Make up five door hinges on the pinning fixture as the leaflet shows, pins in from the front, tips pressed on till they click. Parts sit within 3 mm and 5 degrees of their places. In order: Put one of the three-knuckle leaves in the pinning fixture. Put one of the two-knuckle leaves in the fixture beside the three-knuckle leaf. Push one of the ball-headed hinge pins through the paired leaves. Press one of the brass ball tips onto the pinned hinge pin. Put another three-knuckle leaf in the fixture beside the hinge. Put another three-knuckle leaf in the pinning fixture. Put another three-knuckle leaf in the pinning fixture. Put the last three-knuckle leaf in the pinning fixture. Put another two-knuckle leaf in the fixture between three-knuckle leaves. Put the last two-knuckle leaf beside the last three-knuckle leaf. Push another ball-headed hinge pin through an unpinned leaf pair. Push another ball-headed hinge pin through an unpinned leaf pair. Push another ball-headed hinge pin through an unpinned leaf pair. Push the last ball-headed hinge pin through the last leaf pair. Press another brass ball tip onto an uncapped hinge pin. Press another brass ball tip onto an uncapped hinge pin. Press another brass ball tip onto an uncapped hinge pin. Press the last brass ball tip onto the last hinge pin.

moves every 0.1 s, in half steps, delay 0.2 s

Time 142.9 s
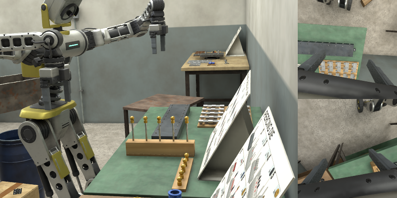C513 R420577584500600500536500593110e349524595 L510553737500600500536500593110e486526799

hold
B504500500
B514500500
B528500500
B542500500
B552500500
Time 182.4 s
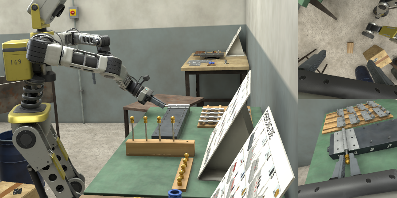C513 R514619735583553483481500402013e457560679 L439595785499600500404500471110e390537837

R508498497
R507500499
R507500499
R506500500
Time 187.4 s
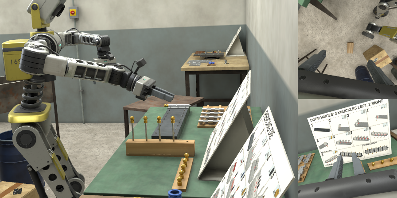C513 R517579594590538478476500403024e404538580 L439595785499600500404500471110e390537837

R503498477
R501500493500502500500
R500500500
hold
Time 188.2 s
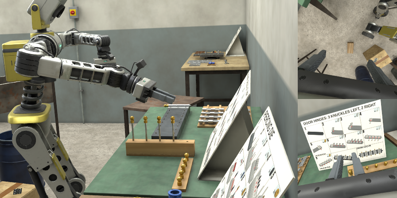C513 R517578588590537476474501403024e402539580 L442595784500600500404500472110e392537837

R503504497 B541498457
R500502497 L504500499 B550498448
B557497441
B561496436
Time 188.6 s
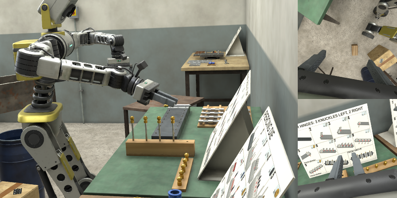C513 R518578569585537464461500408024e402539578 L472595775500600500401500486110e425537835

R500502497 B563496434
L500500497 B561497436
B558497439
B552497445
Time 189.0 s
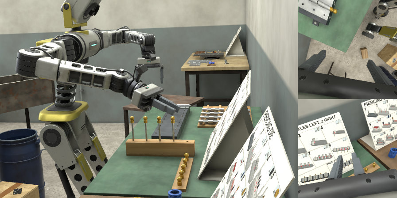C513 R515578544576537448443500418024e403539576 L511595754499600500400499506110e477537822

R500500500 B544498454
B533498465
R500498503 L497498503 B522499477
B510500489
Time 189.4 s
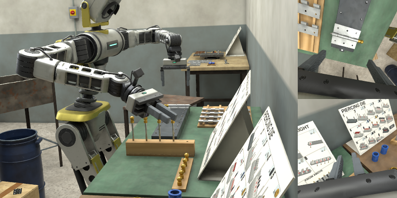C513 R511579528569538439434500425024e404539573 L533595738499600501402499518110e513537807

R501498501 L497500503
hold
L499500501
hold
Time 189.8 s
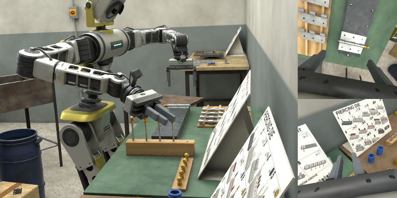C513 R511578526568537437432500426024e405539573 L535595736500600500402500520110e517537805

hold
hold
R500520500
R500544500
R499564501
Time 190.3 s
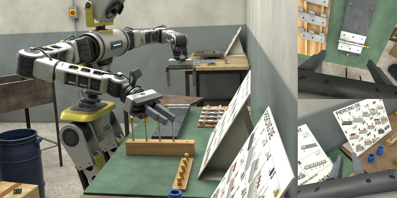C513 R511579526568537437432501426024e405539573 L535595736500600500402500520110e517537805

R500576503
R500582503
R501582501
R501584499
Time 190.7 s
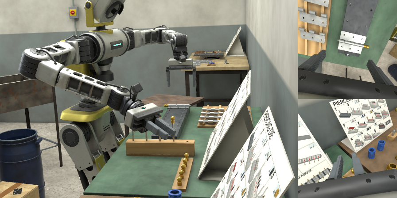C513 R511596526568537437432500426024e411540571 L535595735500600501402500520110e517537805

R500582497
R499564499
R500542500
R500520500
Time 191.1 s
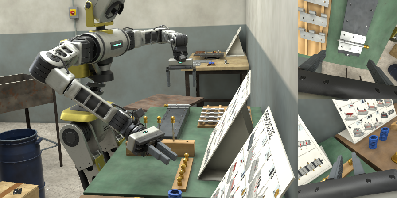C513 R511612526568537437432500426024e420544569 L535595735500600501402500520110e517537805

hold
hold
R503506497
R508512494499500501500
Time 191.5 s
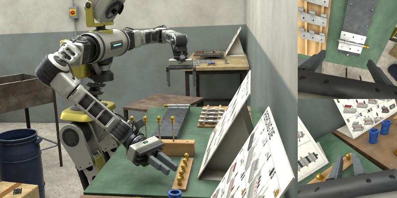C513 R511615526568537437432500426024e422545569 L535595735500600501402500520110e517537805

R515516490
R515520487e533506498
R517520486
R518516484
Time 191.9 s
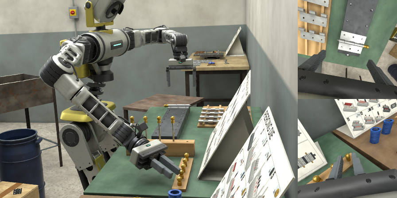C513 R513619524568537437432500426024e427546569 L535595735500600501402500520110e517537805

R514514489
R508508491
R504504496
hold
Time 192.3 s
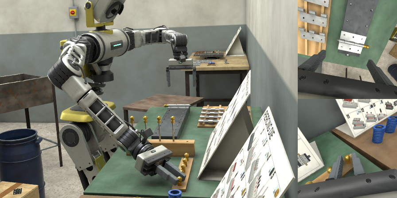C513 R517622521568537437432500426024e432548569 L535595735500600501402500520110e517538805

hold
R500500500501500501495
hold
hold
hold
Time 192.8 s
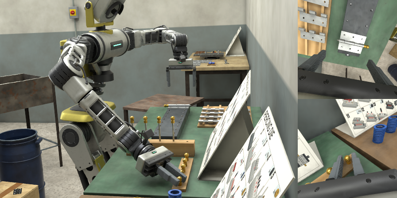C513 R517622521568538437432500426019e432548569 L535595735500600501402500520110e517538805

R500500500499500499481
hold
hold
hold
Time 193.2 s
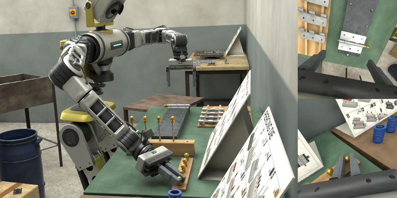C513 R517622521568537437432500426013e432548569 L535595735500600501402500520110e517538805

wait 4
R500484500
R500470500
R499464499
R500468500
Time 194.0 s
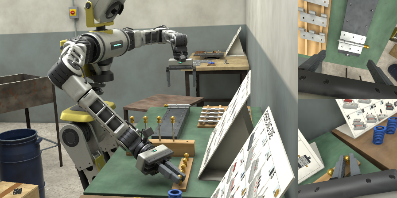C513 R517619521568537437432500426013e430547569 L535595735500600501402500520110e517538805

R500480500500498500500
hold
R500500500500500500500
hold
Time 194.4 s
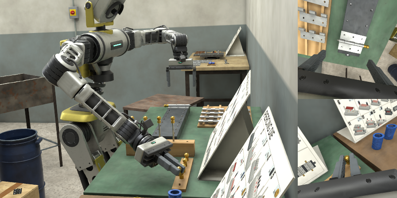C513 R517614521569537438433500426013e427545569 L535595735500600501402500520110e517538805

hold
R497480509504500504500
R493458516509502508500
R489440526511502511500
R488430535513500513500
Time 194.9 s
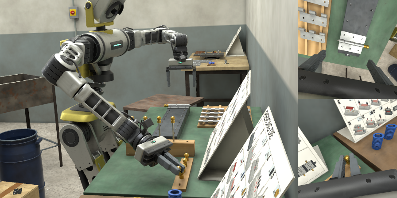C513 R516611522567540438432500426013e424542569 L535595735500600501402500520110e517538805

R488426547516500515500
R489432559520502520500
R495448571523502522500
R501462579524500524500
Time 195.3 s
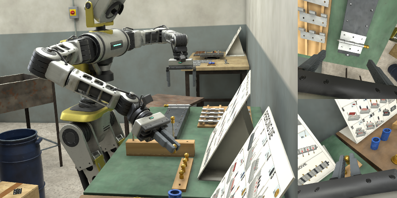C513 R513596531562554442431501427013e413538570 L535595735500600501402500520110e517538805

R502470586523500525500
R501474591523500525500
R503478590523502525500
R506480590523502525500
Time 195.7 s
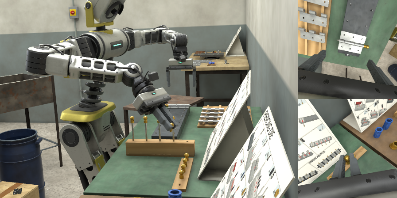C513 R513588549550573454431501427013e415536570 L535595735500600501402500520110e517538805

R509482596524502524500
R513486600523502522500
R519492600520502522500
R520498599520502522500
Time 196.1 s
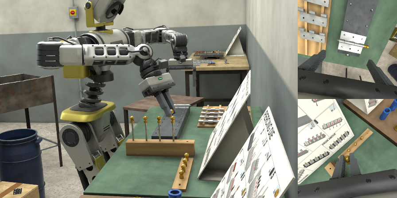C513 R515583570536588468430502428013e428530569 L535595735500600501402500520110e517538805

R522502597520502520500e582470514
R523502599520502520500e584472518
R523500599519502518500e582478522
R522502597519502518500e578486526
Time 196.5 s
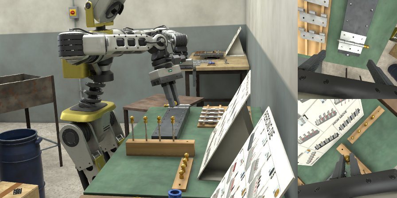C513 R519583592521596481429501429013e446524571 L535595735500600501402500520110e517537805

R523502596519500518500e577492531
R525500595519500518500e575494535
R525502595520502520500e574498539
R527504595520502520500e572504543
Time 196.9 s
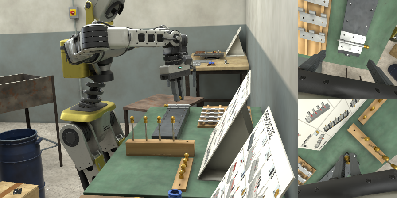C513 R525583614506600495429501430013e463521578 L535595735500600501402500520110e517537805

R535506590520500517500e572510549
R542508586520500517500e571518553
R547510583519502518500e570524560
R549512582517502517500e567526566
